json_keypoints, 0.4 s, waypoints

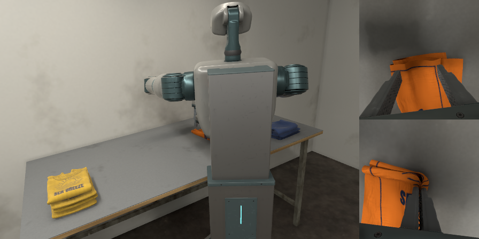R 470 100 31, 17 -8 -98, -60 78 -17, 3. L 619 149 58, -6 9 -99, 60 -79 -11, 71. Base. Camera -946 118 665, 93 10 -34, 8 -99 -8
{"right": {"points": [449.7, 110.0, 148.6, 476.9, 91.4, 32.6, 463.1, 109.2, 28.8]}, "left": {"points": [626.9, 138.0, 177.1, 646.6, 112.6, 52.9, 591.6, 184.4, 62.8]}, "base": [0.0, 0.0, 0.000]}

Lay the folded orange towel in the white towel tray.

{"right": {"points": [449.6, 110.3, 148.5, 476.4, 92.1, 32.5, 463.6, 108.7, 28.9]}, "left": {"points": [596.1, 190.4, 172.7, 625.1, 152.3, 53.6, 569.9, 224.6, 51.8]}, "base": [-0.1, 0.1, 0.000]}
